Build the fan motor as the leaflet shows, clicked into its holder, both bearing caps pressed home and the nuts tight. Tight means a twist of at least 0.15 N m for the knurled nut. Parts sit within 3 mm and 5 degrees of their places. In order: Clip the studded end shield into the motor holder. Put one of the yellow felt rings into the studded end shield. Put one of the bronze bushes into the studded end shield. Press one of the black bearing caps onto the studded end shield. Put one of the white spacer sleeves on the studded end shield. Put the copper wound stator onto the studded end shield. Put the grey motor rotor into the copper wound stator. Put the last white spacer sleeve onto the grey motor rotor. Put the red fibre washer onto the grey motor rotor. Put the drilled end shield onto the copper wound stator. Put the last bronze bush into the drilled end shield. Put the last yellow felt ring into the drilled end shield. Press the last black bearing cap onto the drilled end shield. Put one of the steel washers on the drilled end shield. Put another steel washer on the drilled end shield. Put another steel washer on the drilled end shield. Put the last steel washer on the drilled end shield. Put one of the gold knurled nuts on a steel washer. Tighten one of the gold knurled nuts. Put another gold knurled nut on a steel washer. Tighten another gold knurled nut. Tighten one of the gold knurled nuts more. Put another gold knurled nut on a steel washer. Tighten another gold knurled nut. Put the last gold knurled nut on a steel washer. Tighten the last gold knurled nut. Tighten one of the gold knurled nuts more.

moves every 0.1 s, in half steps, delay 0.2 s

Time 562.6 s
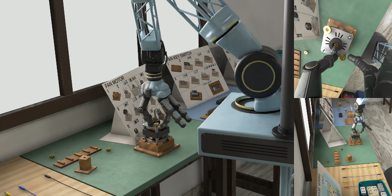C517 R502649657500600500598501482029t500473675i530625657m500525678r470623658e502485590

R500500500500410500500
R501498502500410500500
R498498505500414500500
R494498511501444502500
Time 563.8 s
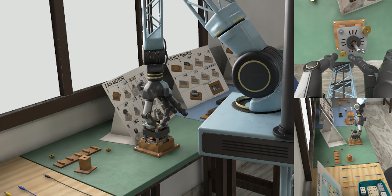C517 R504649655502600498574500568029t500473676i530624657m500525678r470623658e511480598

Rt500506500m500499500
R485500516504496505500t500506500m500499499
Rt500506500
Rt500506500
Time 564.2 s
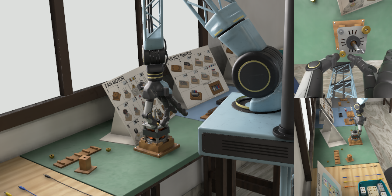C517 R504649655502600498573500568021t500480676i530624657m500525679r470623658e512480599

Rt500506499
Rt500507499m500498499
Rm500498499
Rt500506499
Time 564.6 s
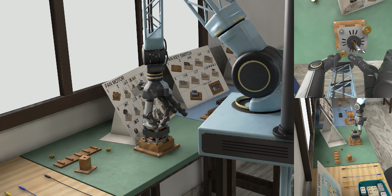C517 R504649655501600498573500568019t500484676i530624657m500526679r470623658e512480598

Rt500502499
Rt500504498i500499501m500493498r500500499
Rt500507497i500496504m500488497r500497503
Rt500512495i500492507m500486495r500493505
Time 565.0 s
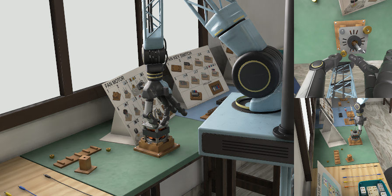C517 R502648656501600499573500569018t500484677i530624657m500525678r470623658e512480598

Ri500491507m500490496r500492506
R503500503500522500500t500513495i500492506m500492497r500492506
R503498503500558500500t500512496i500492506r500492505
R502498504500584500500i500492505m500492498r500492505
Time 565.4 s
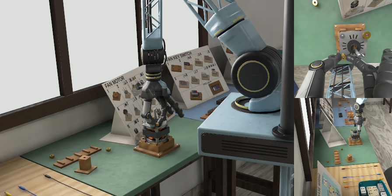C517 R502649657500600499573500568010t500485676i530615665m500518676r470614665e511480599

R503500503502594499500i500492505r500492505
R503500503502594499500r500492505
R503500503502594499500t500512495i500494503r500493504
R505504502500594500500t500513495m500490497
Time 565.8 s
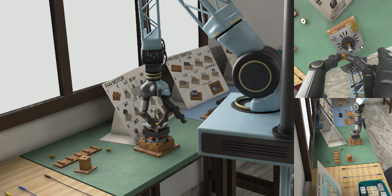C517 R501649657500600499599500516010t500485676i530606671m500518676r470605672e504483592

R506504504500594500500i500495503
R507504501500572500500i500495502r500498501
R504504500501536497500
R504504500i500497501
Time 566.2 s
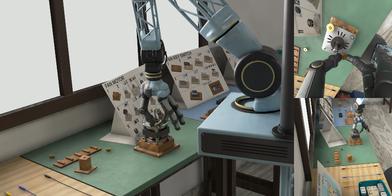C517 R502648657499600500587501451008t500486676i530600674m500517676r470599675e498487587

Ri500497501m500491497r500499500
R506504499500502500500r500499500
Rr500498500
Rr500497501
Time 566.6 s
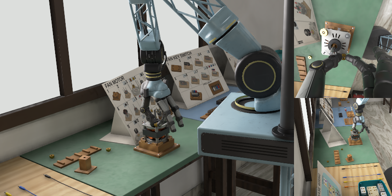C517 R502648657500600500583500444008t500486676i530595676m500517676r470597675e497488586

R503504497
Rt500510497m500493498r500499500
R503504497t500503499i500504498m500498500r500504498
Rt500498500i500506497m500501500r500507497
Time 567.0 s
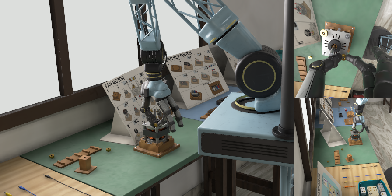C517 R502648658500600500583501444008t500486676i530595676m500518676r470594676e497488586

Rt500497499i500508496m500503500r500509496
Rt500497499i500507497m500503500r500507496
Rt500496500i500508496m500503501r500508495
Rt500493500i500509494m500505501r500509494
